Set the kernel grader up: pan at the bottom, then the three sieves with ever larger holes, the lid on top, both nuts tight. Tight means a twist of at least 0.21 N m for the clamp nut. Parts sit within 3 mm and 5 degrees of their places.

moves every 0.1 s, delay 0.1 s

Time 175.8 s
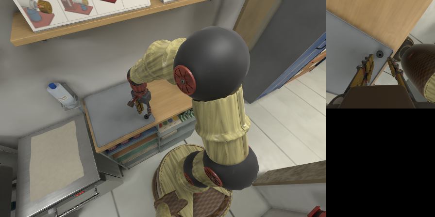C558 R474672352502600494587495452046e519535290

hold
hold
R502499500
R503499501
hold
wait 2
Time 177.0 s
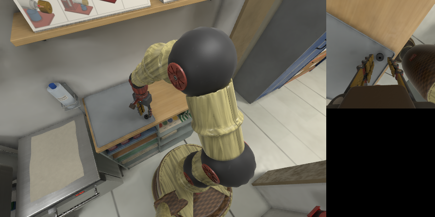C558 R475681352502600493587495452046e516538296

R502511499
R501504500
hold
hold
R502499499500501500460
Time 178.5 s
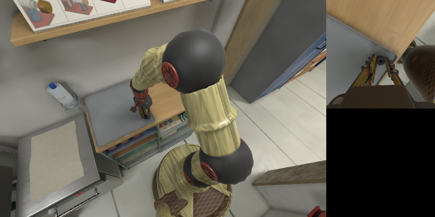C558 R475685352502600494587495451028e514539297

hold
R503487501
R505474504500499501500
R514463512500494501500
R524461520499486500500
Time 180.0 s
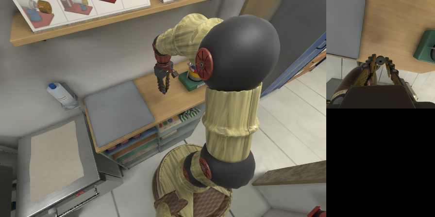C558 R507650382504600500558497581028e529532292

R528480526501452499500
R527480526501452499500
R527480526501452499500
R528480527500452499500
R530479529500451500500
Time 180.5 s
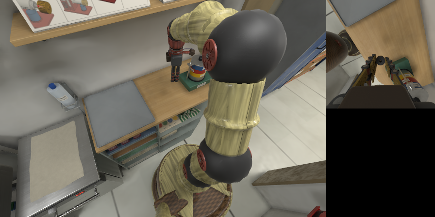C558 R521640396502600504474496597028e532533297

R531478531501452500500
R533477534501455500500
R533477535501459500500
R532481535501469499500
R528485533501479499500
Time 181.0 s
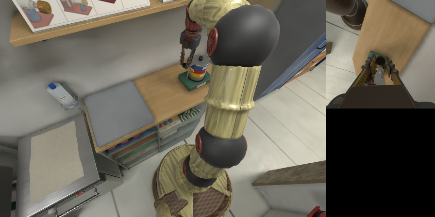C558 R536630412498600504416496553028e536535307

R521496526501489499500
R515507518
R507512508
R501510501501500500500
R499505498
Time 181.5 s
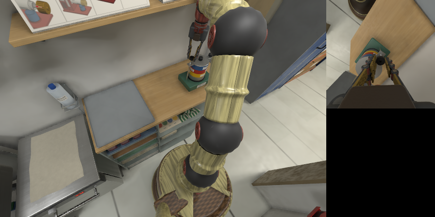C558 R547631424497600504407496536028e540540318

R499501497
R500499498
R500499499
hold
hold
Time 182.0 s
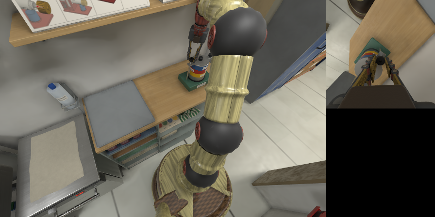C558 R547632425497600505407496535028e540540319

hold
hold
R499498497
R498498497
R498498497
hold
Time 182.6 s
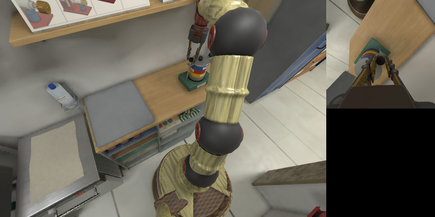C558 R546632424497600505407496535028e540540318

hold
R498498499
R497499499
R497501499
R499503498
R500504498
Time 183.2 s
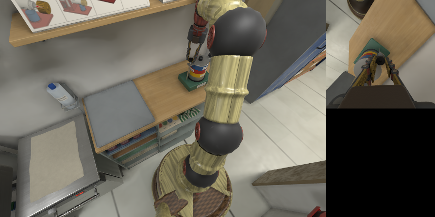C558 R546633424497600505407496535028e540540318

R500504499500500500500
hold
hold
R499498498
hold
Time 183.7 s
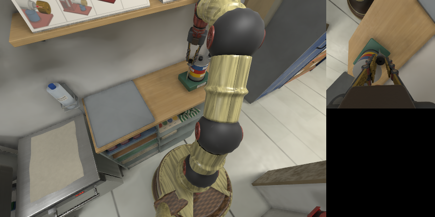C558 R546635424497600504407496535028e540541319

R499499498500504500500
R500503499499525501500
R500507499498547502500
R500506499498558502500
R499501499499560502500
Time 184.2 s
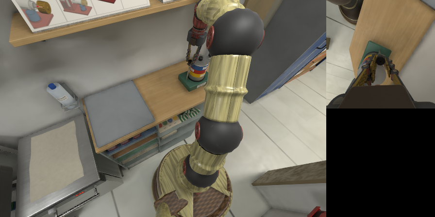C558 R546637424498600504432496573028e540541320

R499502499499561503500
R499502498499561504500
R500502498499561504500
R499502498499561503500
R499502498498561503500
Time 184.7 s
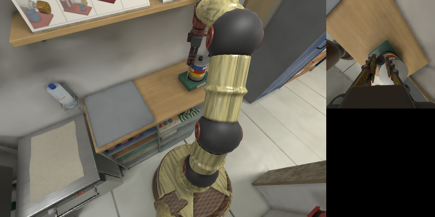C558 R546637425498600504536497593028e539541320

R499502498498560503500
R499502498498560504500
R499501498498561504500
R499501498498561504500
R498501498498561504500
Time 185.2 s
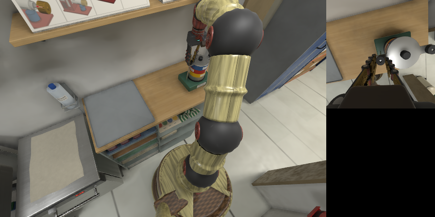C558 R546637425498600504600501509028e539541320

R498501498499561504500
R498501498499561504500
R498501498499561504500
R498501498500560504500
R498501498500560504500
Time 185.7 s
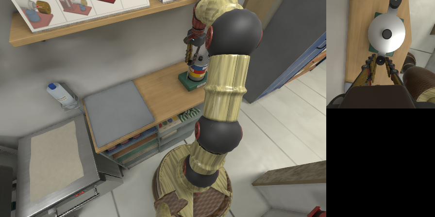C558 R546637424499600503551503414028e539542320

R498501498500561504500
R498501499500561504500
R498501499499561503500
R498501499499561503500
R498501499499561503500
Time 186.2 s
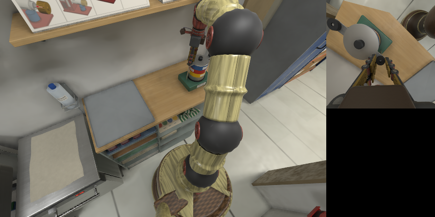C558 R546637425498600504446502416028e539541321

R498501499499561503500
R499501499499557503515
R499500499499536503512
R499500499
R499500499500502501500
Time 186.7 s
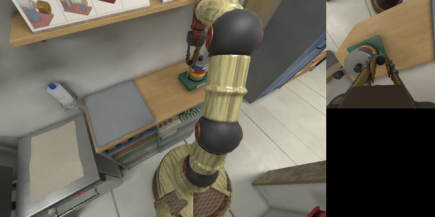C558 R546638425498600504401499488031e540542320

hold
hold
hold
hold
hold
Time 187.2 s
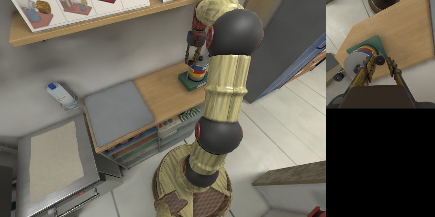C558 R546638424498600504401498489040e540541320

hold
R500497498501475499500
R501496498501450498500
R500496498501440498500
R500498499502439498500
R500498499502439497500
